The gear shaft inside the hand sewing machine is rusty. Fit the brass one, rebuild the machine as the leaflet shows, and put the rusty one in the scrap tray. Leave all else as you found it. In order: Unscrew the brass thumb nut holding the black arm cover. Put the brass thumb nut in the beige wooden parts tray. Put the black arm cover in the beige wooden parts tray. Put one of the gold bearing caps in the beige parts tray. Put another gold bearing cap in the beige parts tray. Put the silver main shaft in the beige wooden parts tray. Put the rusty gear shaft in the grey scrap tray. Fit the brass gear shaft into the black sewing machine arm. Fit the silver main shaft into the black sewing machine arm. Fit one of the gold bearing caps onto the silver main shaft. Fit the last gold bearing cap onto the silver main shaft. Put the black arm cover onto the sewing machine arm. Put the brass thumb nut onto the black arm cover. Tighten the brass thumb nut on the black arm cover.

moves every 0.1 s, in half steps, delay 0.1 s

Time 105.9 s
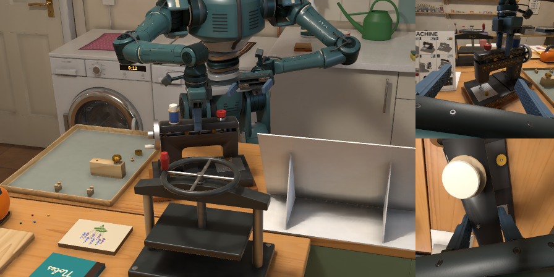C524 R485669651497600502490498599044e432625704 L523662698463508407410523538110e618648762

hold
hold
R500488500
R502480498
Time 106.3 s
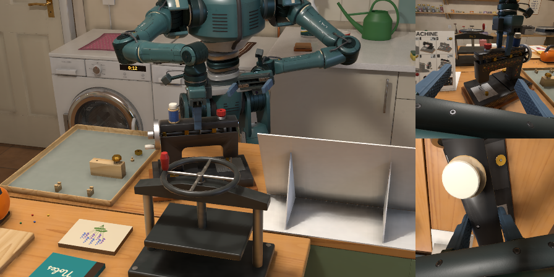C524 R485669651497600502490498599044e432625704 L523662698463508407410523538110e618648762

R502476498
R500476500
R498476500
R498480500
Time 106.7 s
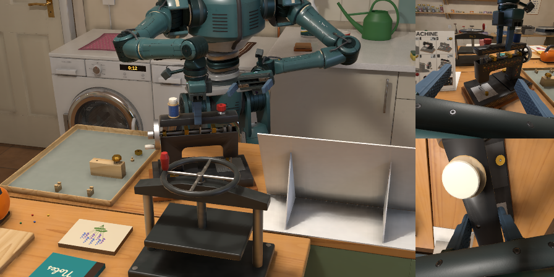C524 R485664651497600502490498599044e432623703 L523662698463508407410523538110e618648762

R500488500
hold
hold
hold
R500490500
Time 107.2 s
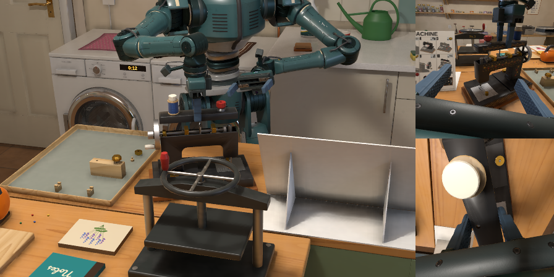C524 R485662651497600502490498599044e433622703 L523662698463508407410523538110e618648762

R500482500
R497474504
R495472509
R488478531500496500500
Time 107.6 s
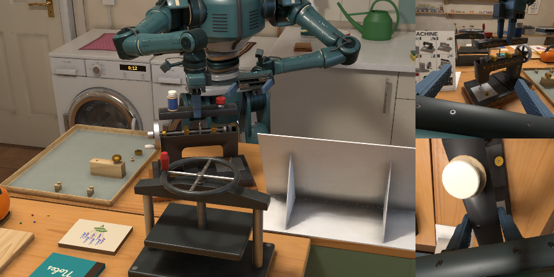C524 R485659651497600502490498599044e433621703 L523662698463508407410523538110e618648762

R483486554500492500500
R481492566500490500500
R479494564502490500500
R472498557502492500500
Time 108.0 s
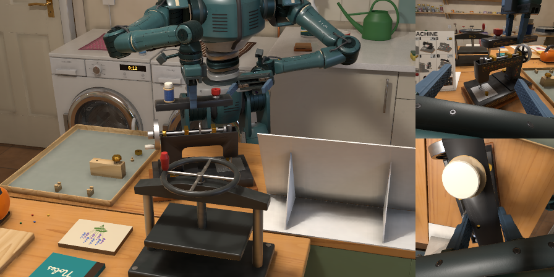C524 R481656662497600501484499599044e425620707 L523662698463507407410523538110e618648762

R457502549502490498500
R440510542500490498500
R424520538500488500500
R420520538502488500500
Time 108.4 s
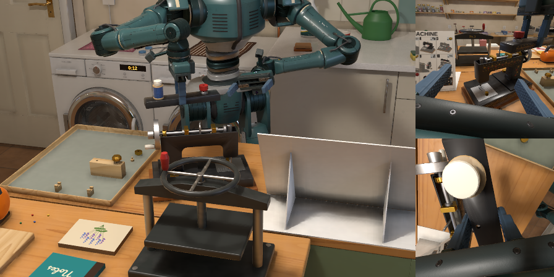C524 R471658673497600501477499597044e413621714 L523662698463508407410523538110e618648762

R421516536502488500500
R423514536500490500500
R424514540500490500500
R422516540500488500500
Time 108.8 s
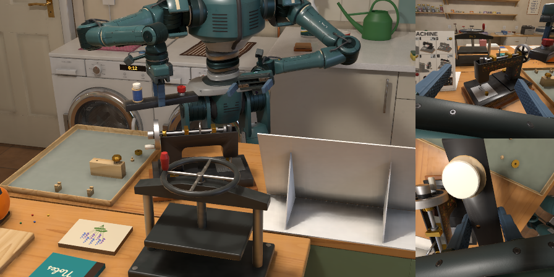C524 R454662680497600501468499595044e399619728 L523662698463508407410523538110e618648762

R421520536500488500500
R419524530502490500500
R420528526502490500500
R424534522500490500500
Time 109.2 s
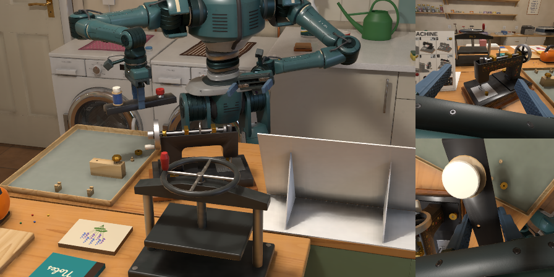C524 R437667688497600501460498592044e389615744 L523662698463507407410523538110e618648762

R427540520500490502500
R425540518500490502500
R425538518500490500500
R427540518500490500500
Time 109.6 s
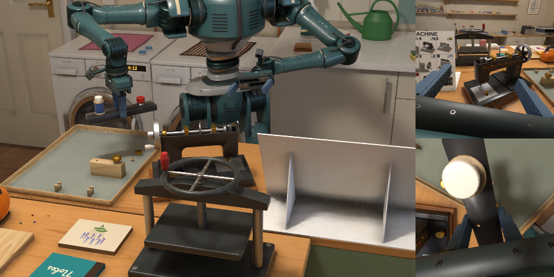C524 R420676692497600501453498588044e385609756 L523662698463508407410523538110e618648762

R427540520500490500500e493488535
R423540520500490500500
R421538520498490500500
R422538524500490500500
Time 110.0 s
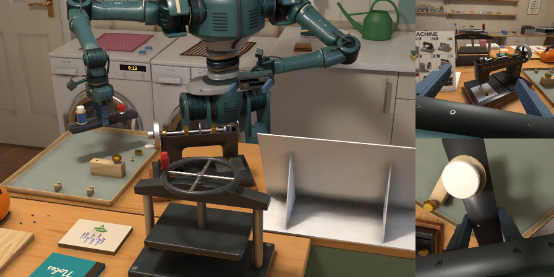C524 R404685696497600500446498584044e384606764 L523662698463508407410523538110e618647762

R424536522500490500500
R427536520500490502500
R431536521500492502500
R450538515500494500500
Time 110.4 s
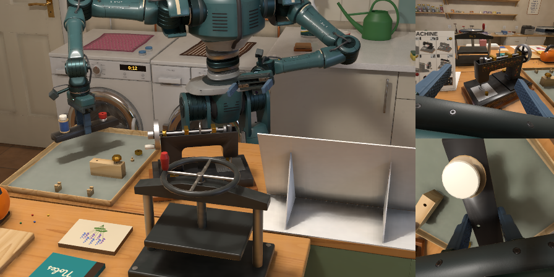C524 R388693701497600500440498580044e383604767 L523662698463508407410523538110e618647762

R468544510
R479548505
R481548506
R483542504
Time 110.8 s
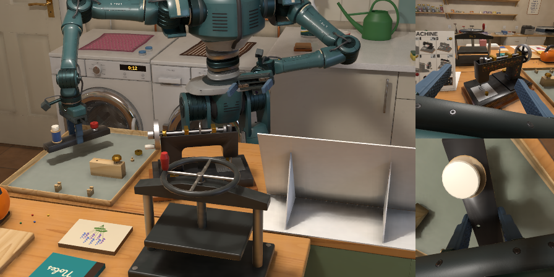C524 R381704703497600500439499579044e383605765 L523662698463508407410523538110e618647762

R486534502
R490526501
R492518501
R496508501
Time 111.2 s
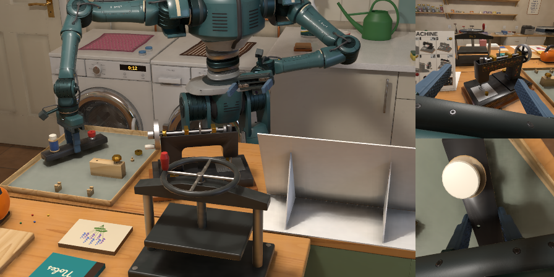C524 R378711703497600500439499579044e384607761 L523662698463508407410523538110e618647762

hold
hold
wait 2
R500504500
R502510500
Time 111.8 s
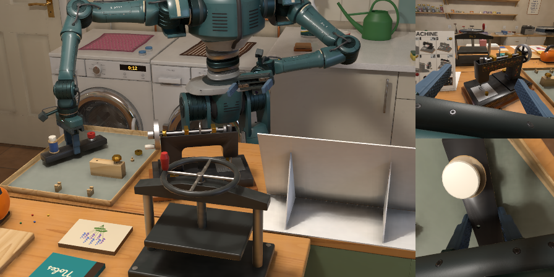C524 R378712703497600500439499579044e384608760 L523662698463508407410523538110e618647762

R502512500
R500510500
R500508500
R500506500
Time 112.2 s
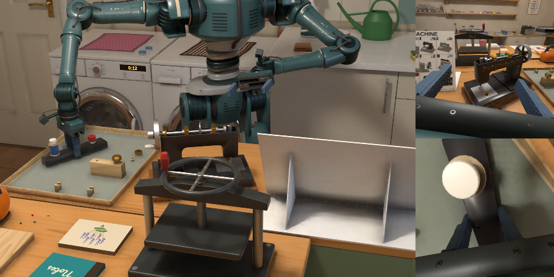C524 R378715703497600500439498579044e384609759 L523662698463508407410523538110e618647762

hold
hold
hold
R500500500500500500514
R500500500500500500505
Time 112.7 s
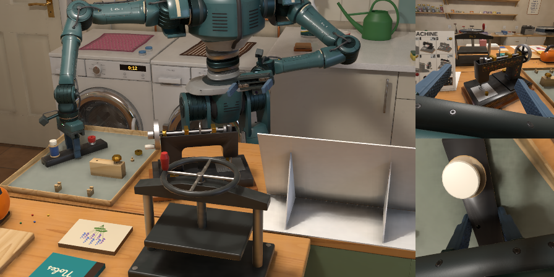C524 R378715703497600500439498579044e384609758 L523662698463508407410523538110e618647762

hold
hold
R500500500500500500508
hold
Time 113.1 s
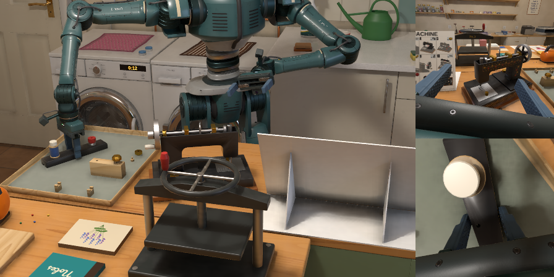C524 R378715703497600500439499579049e384609758 L523662698463507407410523538110e618647762

hold
hold
R500500502500500500507
hold
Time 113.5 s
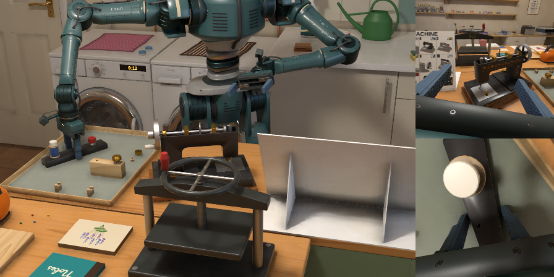C524 R378715703497600500439499579061e384609758 L523662698463507407410523538110e618647762

hold
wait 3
R500500500500500500505
hold
R500500498500500500497
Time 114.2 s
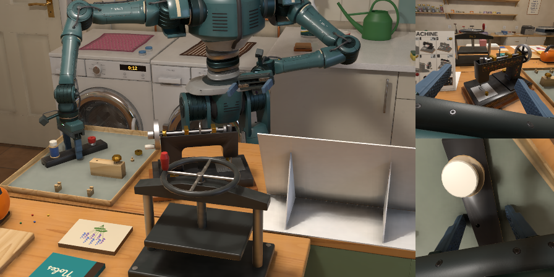C524 R378715703497600500439499579069e384609758 L523662698463507407410523538110e618647762

hold
R502500500
hold
hold
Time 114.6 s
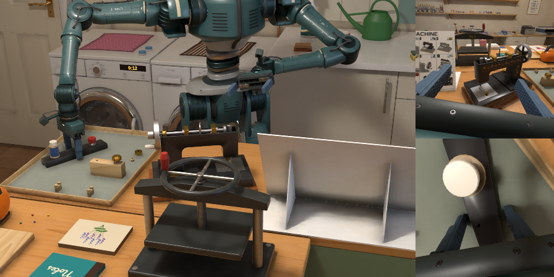C524 R378715703497600500439499579066e384609758 L523662698463507407410523538110e618647762

hold
R498488500
R498474500500500500505e498496518
R498462500
R498452500
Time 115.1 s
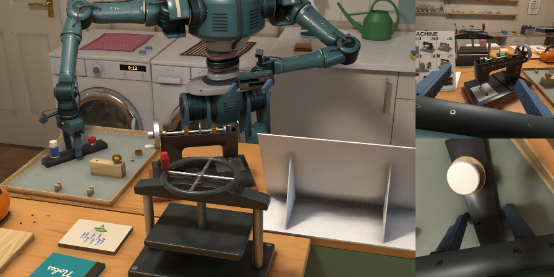C524 R378713703497600499439499579069e384609760 L523662698463507407410523538110e618648762

R498446498
R503448494
R520452474502492500500
R538458455502484500500
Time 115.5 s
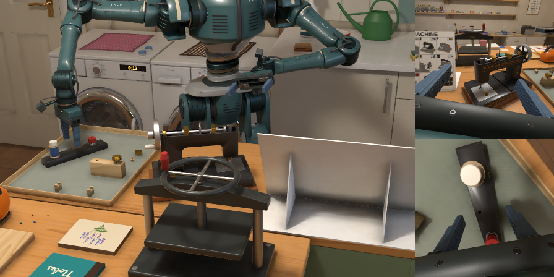C524 R378702703497600499439499579071e384605765 L523662698463507407410523538110e618648762

R548464444500482500500
R546466440500482500500
R545466437500480500500
R543468433500482500500
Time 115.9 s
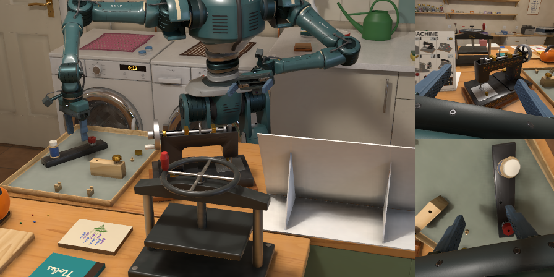C524 R387694692497600500429498571071e384607760 L523662698463507407410523538110e618648762

R544470431500482500500
R547474432500482500500
R542476439500484500500e517522448
R535478446500486500500
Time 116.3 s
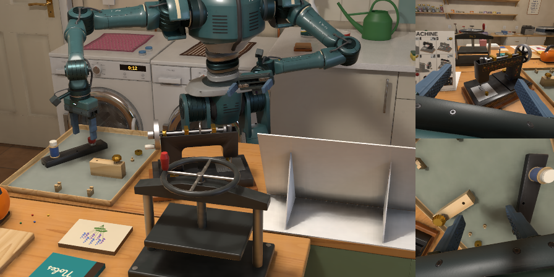C524 R396687677497600499420498560071e387614750 L523662698463508407410523538110e618648762

R526484459500490500500
R518490472500494500500
R508494487
R503498496498498500500
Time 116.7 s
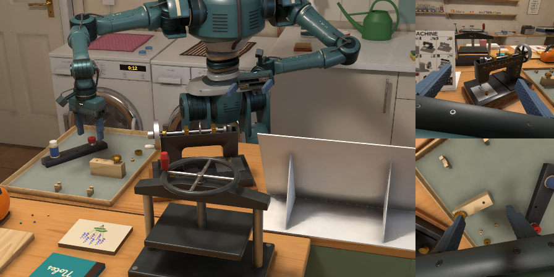C524 R402683668497600500416498554071e390617742 L523662698463508407410523538110e618648762

hold
hold
R512488500500506500500
R528472500500510500503
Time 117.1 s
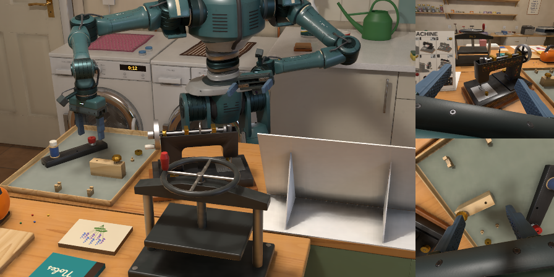C524 R403683668497600499415498553071e390617742 L523662698463507407410523538110e618648762

R547454498500516500500
R557444498500520500500
R563440496500522500495
R563440496500522500493
